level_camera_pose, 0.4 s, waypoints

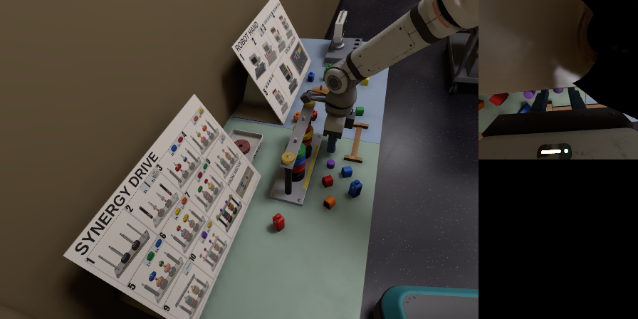R 200 609 595, 0 100 0, 38 0 92, 38. Camera 638, -9 73 67, 99 12 0
R550652399500600500538500592038

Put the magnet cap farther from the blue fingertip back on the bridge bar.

R550656399500600500538500592038
